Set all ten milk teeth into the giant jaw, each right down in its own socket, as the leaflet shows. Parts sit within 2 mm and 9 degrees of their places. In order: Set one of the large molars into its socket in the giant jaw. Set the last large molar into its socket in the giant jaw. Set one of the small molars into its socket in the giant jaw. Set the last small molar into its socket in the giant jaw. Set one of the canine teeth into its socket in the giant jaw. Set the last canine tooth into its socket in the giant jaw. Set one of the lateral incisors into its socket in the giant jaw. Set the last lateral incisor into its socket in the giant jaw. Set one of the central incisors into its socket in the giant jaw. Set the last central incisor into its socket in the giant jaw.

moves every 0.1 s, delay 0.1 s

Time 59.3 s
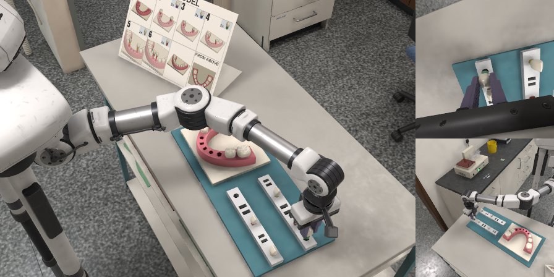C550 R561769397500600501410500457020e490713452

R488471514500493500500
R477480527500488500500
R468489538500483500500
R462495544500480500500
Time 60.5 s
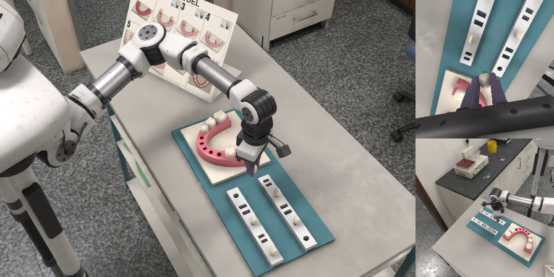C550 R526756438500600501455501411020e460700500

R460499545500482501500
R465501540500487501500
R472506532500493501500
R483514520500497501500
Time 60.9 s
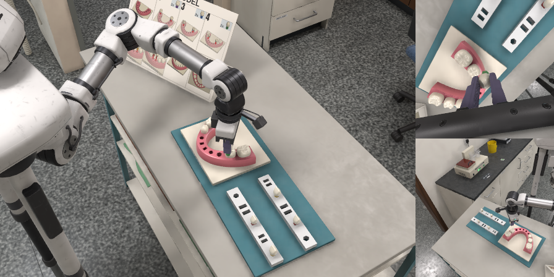C550 R511756456500600500477501403020e441699513

R492519510
R498516503
R500508501
R500503500
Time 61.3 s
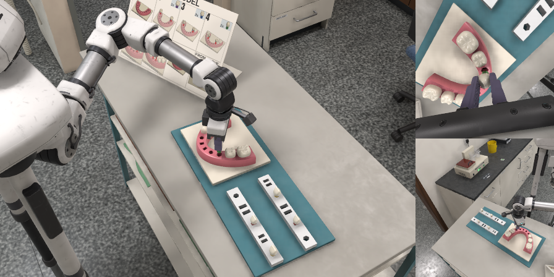C550 R506762461500600500480500402020e435701517

hold
hold
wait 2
R500501500
R500503500
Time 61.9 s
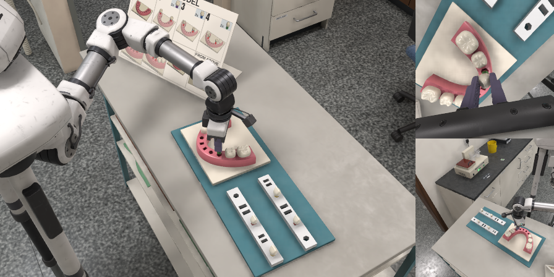C550 R506762461500600500480500402020e435702517

R500505499
R500505499
R500506500
R500506500
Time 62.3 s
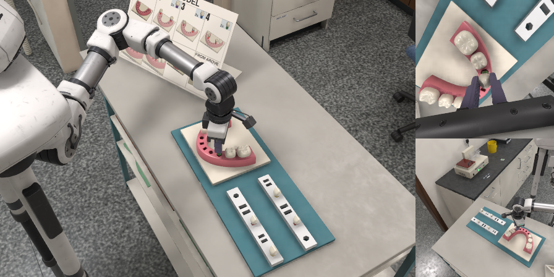C550 R506764461499600501480500402020e435702517

R500506500
R500506499
R500506500
R500506500
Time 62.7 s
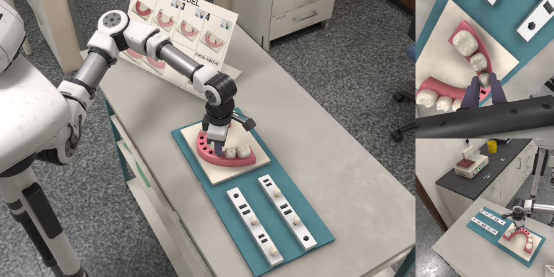C550 R506766461500600501480501402020e435703517

R500506500
R500506499
R500506499
R500506499
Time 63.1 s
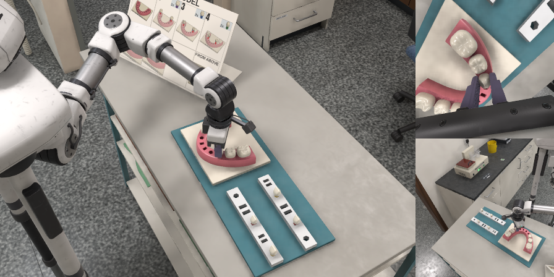C550 R506769461499600501480500402020e436704517

hold
hold
R500501500499500500517
R500500500
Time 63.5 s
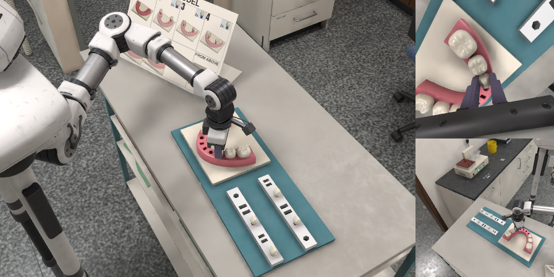C550 R506770461500600501480501402020e436705517

hold
R500500500500500500500
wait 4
R500491500
R501482499
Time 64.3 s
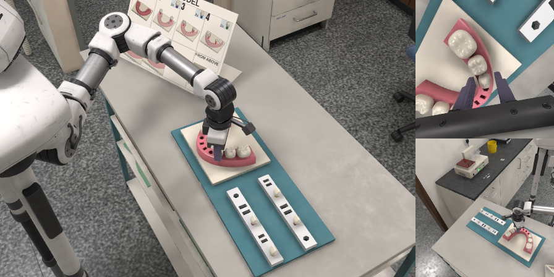C550 R506770461500600500480500402037e436705517

R506476495500502500500
R512479490500505500500
R520487485500511500500
R524494481500516500500
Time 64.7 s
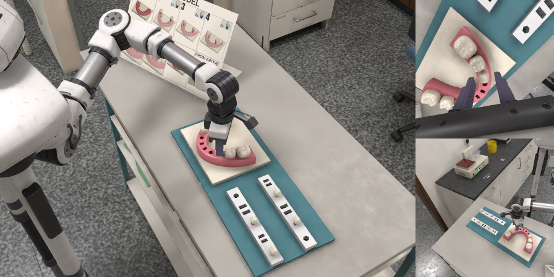C550 R508762459500600500477500403037e438702516

R526499479500519500500
R526500479500520500500
R526501480500520500500
R526501480500520500500
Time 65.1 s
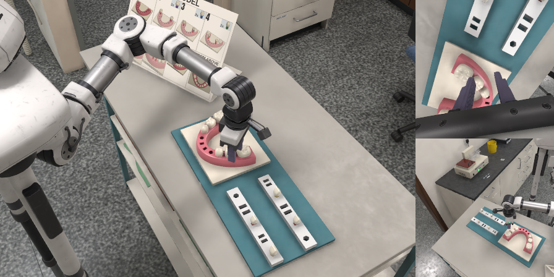C550 R518761451500600500454500411037e449703510

R526502479500520499500
R526503479500521499500
R525505480500520499500
R525506480500520500500
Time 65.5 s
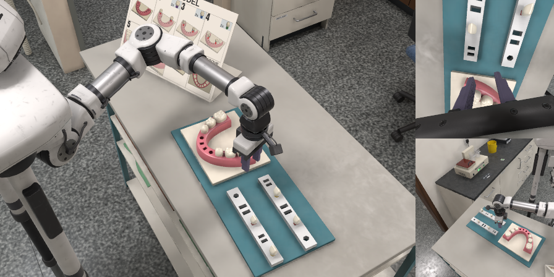C550 R528761443500600500431500427037e460705502

R525506480500520500500
R526506480500519500500
R524507481500515499500
R522507483500510499500
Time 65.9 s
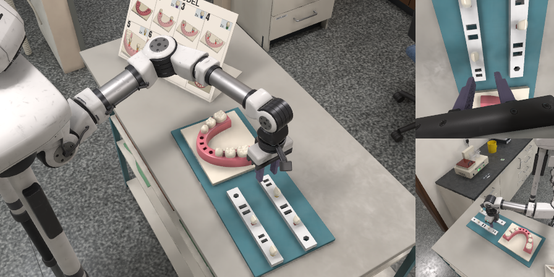C550 R539764435500600500414500449037e470708493

R515505489
R508502494
hold
hold
